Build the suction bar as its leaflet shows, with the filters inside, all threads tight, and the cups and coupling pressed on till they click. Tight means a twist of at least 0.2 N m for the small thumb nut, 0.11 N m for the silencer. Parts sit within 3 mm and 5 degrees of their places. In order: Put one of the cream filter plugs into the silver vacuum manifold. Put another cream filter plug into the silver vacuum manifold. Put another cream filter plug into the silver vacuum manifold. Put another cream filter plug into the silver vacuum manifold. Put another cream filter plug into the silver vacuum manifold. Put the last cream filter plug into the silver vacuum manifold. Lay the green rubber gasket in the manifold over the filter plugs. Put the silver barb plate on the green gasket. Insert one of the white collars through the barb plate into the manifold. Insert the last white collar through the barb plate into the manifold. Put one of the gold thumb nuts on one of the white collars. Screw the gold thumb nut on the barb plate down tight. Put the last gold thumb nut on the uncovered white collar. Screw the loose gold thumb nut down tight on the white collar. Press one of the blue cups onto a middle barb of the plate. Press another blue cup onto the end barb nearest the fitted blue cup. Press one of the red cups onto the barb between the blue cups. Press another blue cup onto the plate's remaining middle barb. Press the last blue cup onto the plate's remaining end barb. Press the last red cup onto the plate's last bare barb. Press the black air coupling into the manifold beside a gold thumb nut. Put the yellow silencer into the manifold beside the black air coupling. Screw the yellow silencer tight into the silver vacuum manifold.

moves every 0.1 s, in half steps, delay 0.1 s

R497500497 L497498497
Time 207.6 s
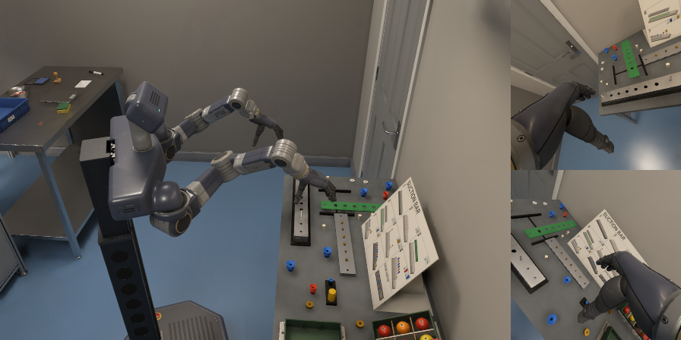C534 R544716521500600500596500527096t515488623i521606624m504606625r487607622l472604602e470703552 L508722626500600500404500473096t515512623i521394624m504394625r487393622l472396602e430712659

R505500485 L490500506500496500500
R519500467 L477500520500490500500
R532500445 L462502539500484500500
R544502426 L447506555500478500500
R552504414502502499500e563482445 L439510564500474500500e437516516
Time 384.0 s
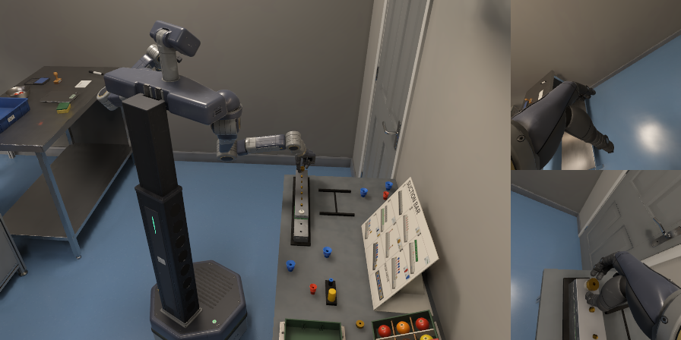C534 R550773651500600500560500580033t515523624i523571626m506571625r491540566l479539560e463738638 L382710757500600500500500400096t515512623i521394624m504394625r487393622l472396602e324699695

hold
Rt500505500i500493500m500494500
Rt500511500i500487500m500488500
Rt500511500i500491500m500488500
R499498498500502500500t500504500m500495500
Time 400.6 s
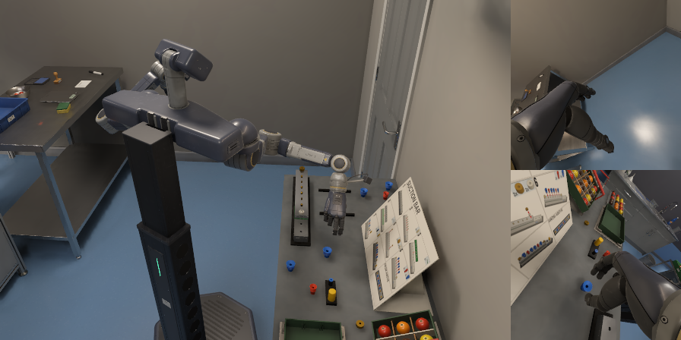C534 R572762528499600501479501402038t515520624i524573626m506573625r490540566l479539560e512707597 L400710700500600500499500400096t515512623i521394624m504394625r487393622l472396602e341699638

R510514390e559516461
R508516391e562512456
R508518391500502500500
R508518391
R510520393499502498500
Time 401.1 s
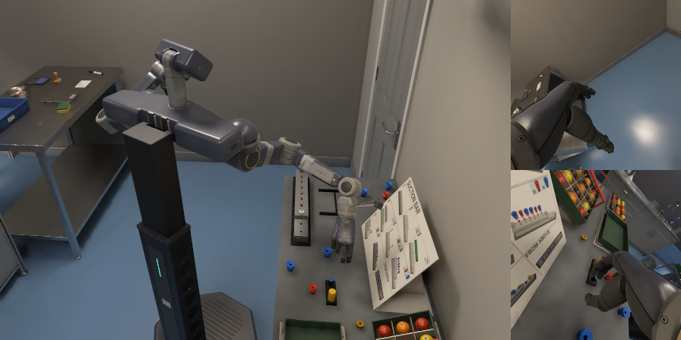C534 R574766498499600501477501403038t515520624i524573626m506573625r490540566l479539560e530711584 L400710700500600500499500400096t515512623i521394624m504394625r487393622l472396602e341699638

R510522393499502498500e555510433
R510522393499502498500e554506426
R510522393499502498500e549508422
R508524394499502498500e544510416
R508526397499502498500e535508413
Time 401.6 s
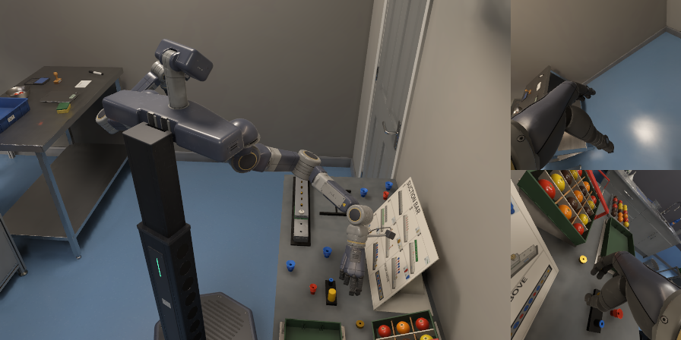C534 R577773469499600500474500403038t515520624i524573626m506573625r490540566l479539560e545713562 L400710700500600500499500400096t515512623i521394624m504394625r487393622l472396602e341699638

R509526404499502498500e528506414
R508530427
R505530451
R503516476
R500504494
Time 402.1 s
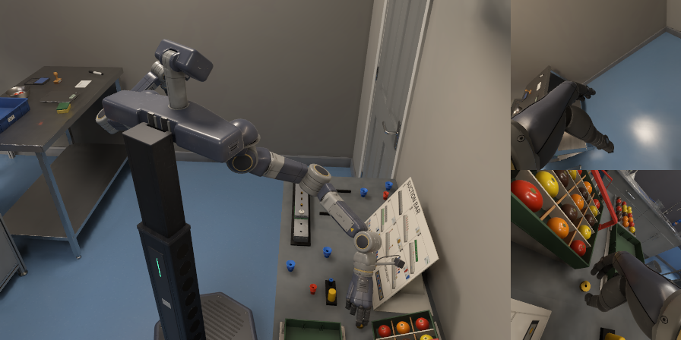C534 R579780451499600500474500404038t515520624i524574626m506573625r490540566l479539560e549715545 L400710699500600500499500400096t515512623i521394624m504394625r487393622l472396602e341699638

hold
hold
R499500498
hold
R499506498
R499518498500502500500
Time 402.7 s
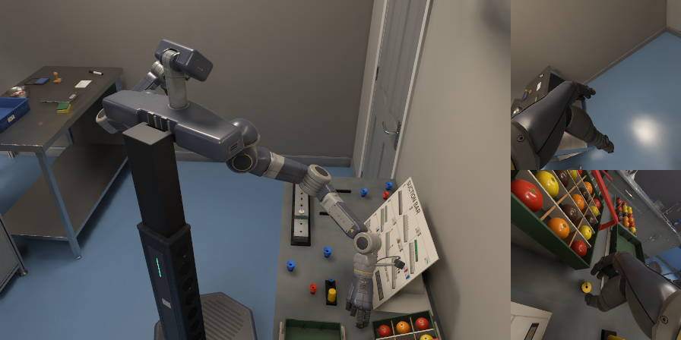C534 R579780451500600500474500404038t515520624i524574626m506573625r490540566l479539560e548716545 L400710699500600500499500400096t515512623i521394624m504394625r487393622l472396602e341699638

R497530497
R497534497
R499532498
R499522498
R499514498
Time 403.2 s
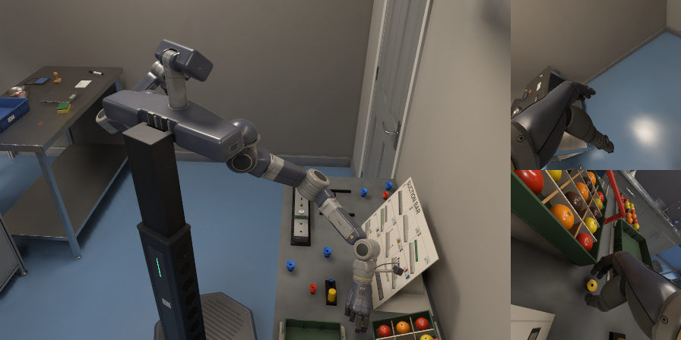C534 R579788451500600500473500404038t515520624i524574626m506573625r490540566l479539560e546720543 L400710699500600500499500400096t515512623i521394624m504394625r487393622l472396602e341699638

hold
hold
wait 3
R498498501
hold
hold
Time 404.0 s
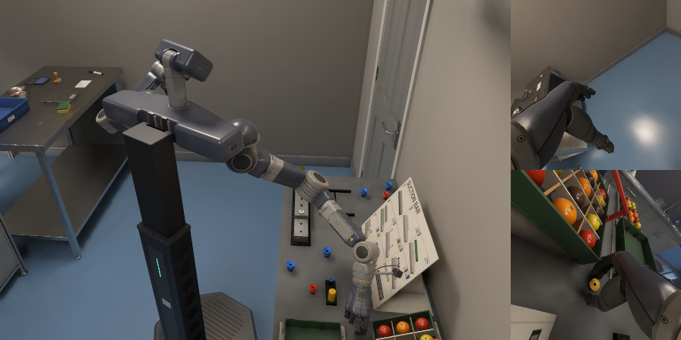C534 R579789451500600500473500404038t515520624i524574626m506573625r490540566l479539560e546720543 L400710700500600500499500400096t515512623i521394624m504394625r487393622l472396602e341699638

hold
Rt500509500i500491500m500492500
Rt500512500i500487500m500488500
Rt500512500i500487500m500488500
Rt500503499i499497499m500499499
Rt500506497i499498498m500498498r500500498l500500499
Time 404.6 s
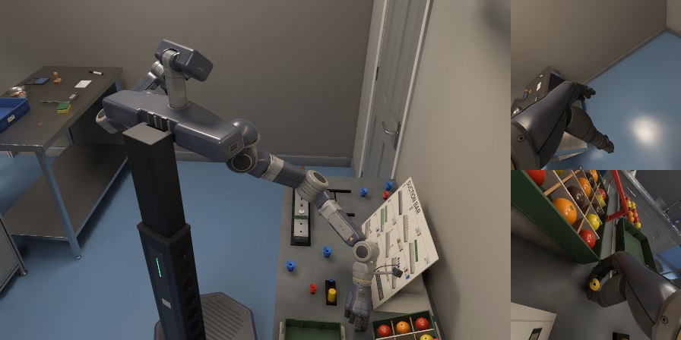C534 R579789451500600500473500404019t515529625i524562626m506564626r490540566l479539560e546720543 L400710700500600500499500400096t515512623i521394624m504394625r487393622l472396602e341699638

Rt501512496i499496498m500496497r500500497l500500497
Rt501514496i499494498m500494498r500500497l501500497
Rt501508498i499496499m500496499r500500497
R495490504r500500497l501501497
R494474511500498500500r500500497e506486522
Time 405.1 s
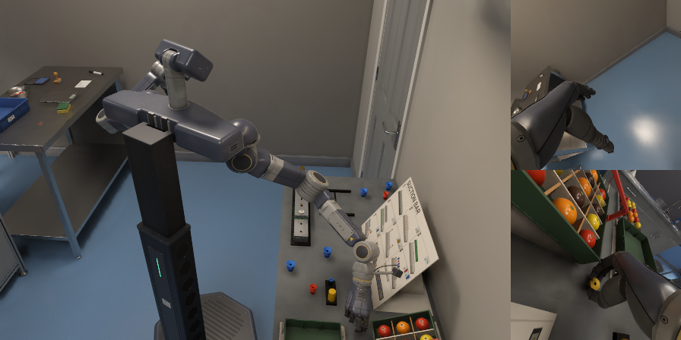C534 R578789452500600500473500404018t515531624i524563625m506565625r490540562l479539556e546720544 L400710699500600500499500400096t515512623i521394624m504394625r487393622l472396602e341699638

R490462528500492500500t500507498r500500497l500500498
R484458551500486500500r500501497l500500498
R478458572500484500500
R475460586500480500500e468486594
R471464592501478502500t501510498i499495499m500495498r500501498l500501499
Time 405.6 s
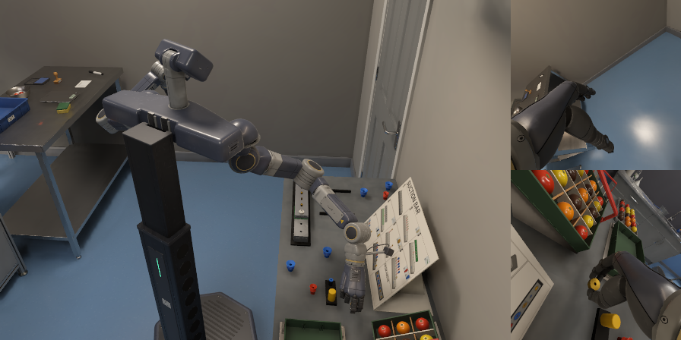C534 R574778468500600499486499401018t515530624i523563625m506565625r490541558l479540553e542716564 L400710700500600500499500400096t515512623i521394624m504394625r487393622l472396602e341699638

R470466593501478502500t501511497m500494497
R470470593501478502500t501512497l500501499
R470478596502478499500i499493498m500493498r500501499l500501499e428486585
R470484599502476499500t501512497e420484578
R471486600501476502500r499501499e412484572
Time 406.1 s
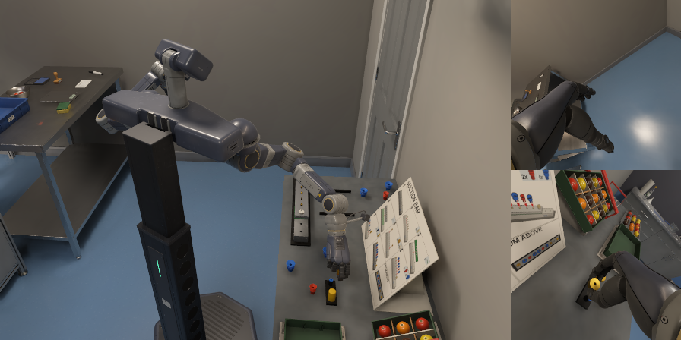C534 R566771495501600500508500400018t515531624i523562625m506564625r490542556l478541551e523713588 L400710700500600500499500400096t515512623i521394624m504394625r487393622l472396602e341699638

R472488599501476502500e404484563
R472490599501476502500e399480554
R471490597501476502500e394478546
R471490597501478502500e391474537
R472490599501478502500e391470527
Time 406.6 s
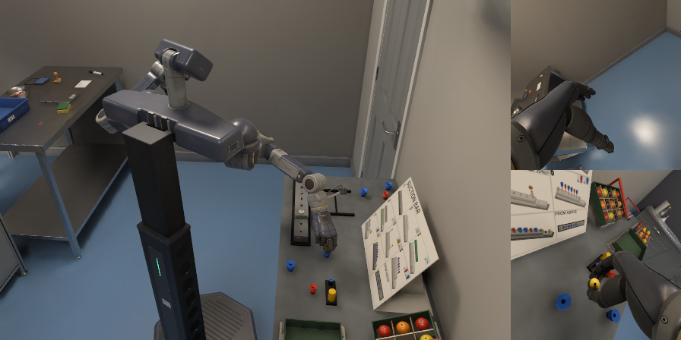C534 R558767523500600500530499405018t515531624i523562625m506564625r490542556l478541551e494708602 L400710700500600500499500400096t515512623i521394624m504394625r487393622l472396602e341699638

R472490599501476502500e393468517
R471490597501476502500e393472506
R471490597501476502500e398472496
R472492599501476502500e404474488
R472496599500476500500e412478482
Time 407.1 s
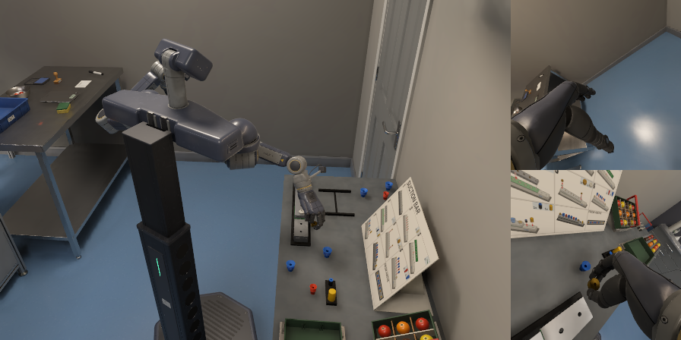C534 R550765551500600500551500414018t515531624i523562625m506564625r490542556l478541551e464700602 L400710700500600500499500400096t515512623i521394624m504394625r487393622l472396602e341699638

R471496597500476500500
R471498595501478502500
R478504581501480502500
R485514559501486502500
R491516535501492502500
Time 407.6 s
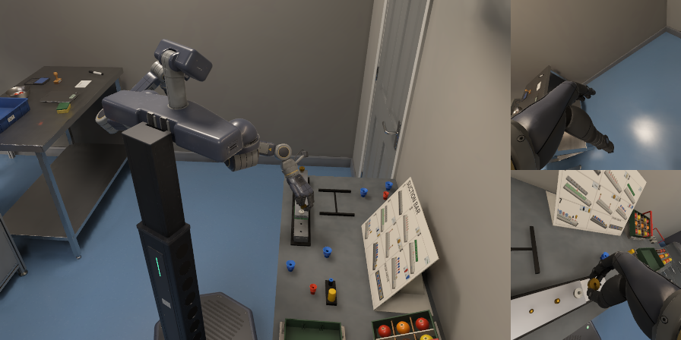C534 R543766574500600499567500425018t515531624i523562625m506564625r490542556l478541551e448698596 L400710700501600500499500400096t515512623i521394624m504394625r487393622l472396602e341699639

Rt500513496i500495498r500501500
hold
R500498497502500499500
hold
hold
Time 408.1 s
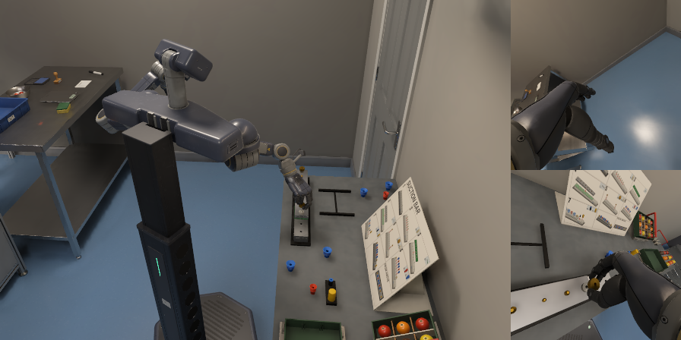C534 R542767576500600500568500426017t515531624i524562625m506564625r490543556l478541551e447699595 L400710700500600500499500400096t515512623i521394624m504394625r487393622l472396602e341699639

hold
R502500496
R503500495e504494505
hold
hold
R502504496498500504500
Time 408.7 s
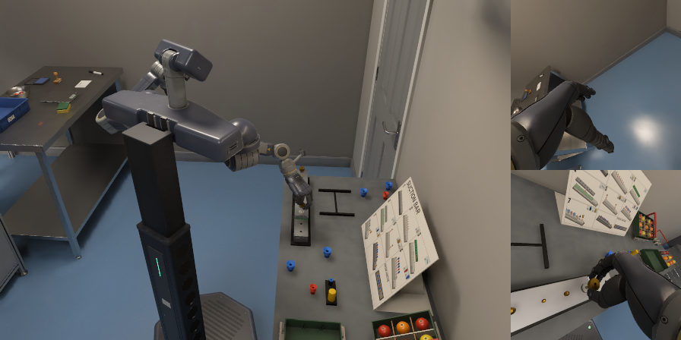C534 R543767576500600500568500426017t515531624i524562625m506564625r490543556l478541551e447698596 L400710700500600500499500400096t515512623i521394624m504394625r487393622l472396602e341699639

R502508496498500507500
R500508497499500508500
R500508497499500508500
R502510499498500504500t502513496i499495499m499492497
R500512497
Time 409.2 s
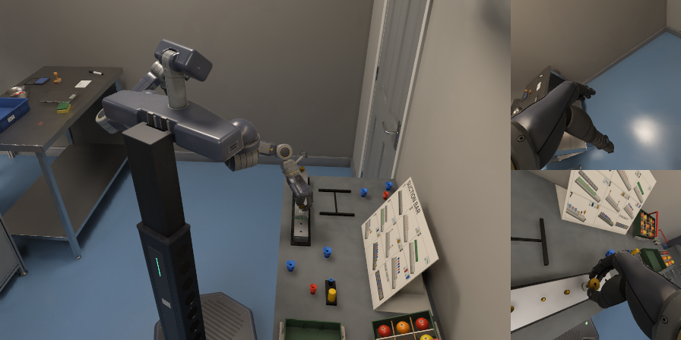C534 R543769576494600498567503426017t515531624i524562625m506564625r490543556l478541551e451698598 L400710700500600500499500400096t515512623i521394624m504394625r487393622l472396602e341699639

R500512497
R500512497
R500508497
hold
hold
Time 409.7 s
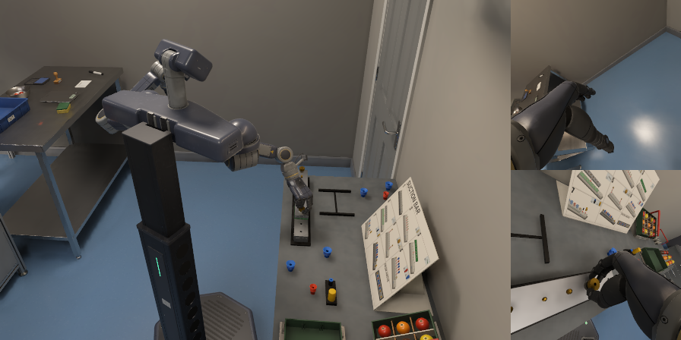C534 R542772576494600498568502426017t516531624i524562625m505564625r490543556l478541551e451699598 L400710700500600500499500400096t515512623i521394624m504394625r487393622l472396602e341699638

R502500496501544502500
R502500496501590502500e574494533
R503500497500606500500t500512497
R502500496500606500500e606486532
R502500496501606502500e612478527
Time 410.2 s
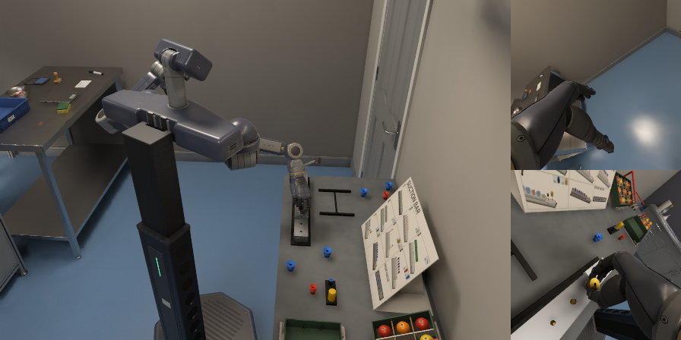C534 R543772576494600502510502401017t515531624i524562625m505564625r490543556l478541551e469698605 L400710700500600500499500400096t515512623i521394624m504394625r487393622l472396602e341699638

R502500496501606502500
R502500496502606499500e606476508
R502500496502608499500
R502500496503608500500e594472495
R502500496503606500500
